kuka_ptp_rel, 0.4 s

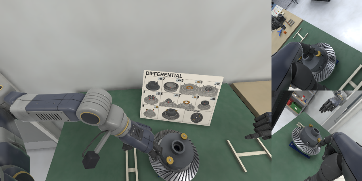R joints 84 82 -94 57 133 -114 -119, 325 -453 228, -5 33 -94, -17 93 33, 61, tips 15 -5 124, 15 99 125, 7 44 75, -10 41 66, -21 39 60. L joints 37 80 -86 130 90 -62 -10, 241 -3 252, 0 -1 -100, 19 98 -1, 88, tips 16 5 125, 24 -99 126, 6 -98 125, -10 -40 66, -22 -39 59. Torso joints 693. Base. Camera 112 3 703, 67 4 -74, 5 -100 0

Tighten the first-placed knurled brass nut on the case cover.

R: PTP_REL {A1 -0.28, A2 -0.24, A3 -0.14, A4 -0.46, A5 -0.20, A6 0.05, A7 -0.29}
R: GRIP(60.7)
L: PTP_REL {A1 13.64, A2 0.38, A3 2.69, A4 6.82, A5 2.79, A6 -1.55, A7 0.93}
L: GRIP(88.7)
SET_torso({t1 2.1})
SET_base({forward -0.2, left -0.3, turn_left -0.04})
